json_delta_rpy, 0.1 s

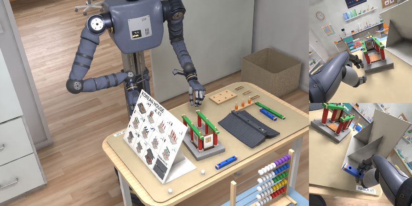R 279 -100 94, 15 -1 -99, 99 -6 15, 13, tips 14 32 124, 24 60 125, 6 60 125, -10 42 56, -22 41 52. L 366 189 122, 38 -29 -88, -92 -18 -34, 31, tips 15 -23 124, 23 -69 125, 6 -70 125, -10 -40 66, -21 -39 59. Base. Camera 1919 -541 1263, -80 26 -55, 36 93 -9

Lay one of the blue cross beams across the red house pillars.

{"right": {"position": {"x": 2.1, "y": 14.8, "z": 4.5}, "rotation": {"roll": -0.2, "pitch": 0.5, "yaw": 0.8}, "grip": 0.00}}
